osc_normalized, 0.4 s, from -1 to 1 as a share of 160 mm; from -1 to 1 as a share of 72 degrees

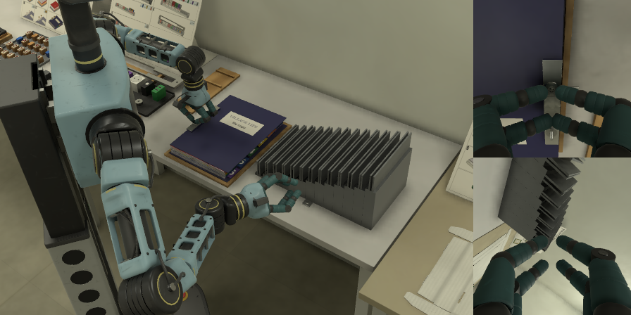R 443 -181 170, 96 23 -14, -5 65 76, 9, tips 19 -13 131, 19 13 131, -19 13 131, -19 -13 131. L 312 302 53, 0 0 -100, -59 81 0, 7, tips 19 11 110, 19 -12 110, -19 -6 107, -19 7 108. Base. Camera 105 -1153 1211, 16 72 -67, 96 -27 -7

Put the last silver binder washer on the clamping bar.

[0.000, 0.000, 0.000, 0.000, 0.000, 0.000, 0.84, 0.000, 0.000, 0.000, 0.000, 0.000, 0.000, 0.000, 0.000, 0.000, 0.000, 0.000, 0.000, -0.001, 0.000, -0.035, 0.000, 0.000, 0.000, 1.00, 0.000, 0.000, 0.000, 0.000, 0.000, 0.000, 0.000, 0.000, 0.000, 0.000, 0.000, 0.000, 0.000, 0.000, 0.000]
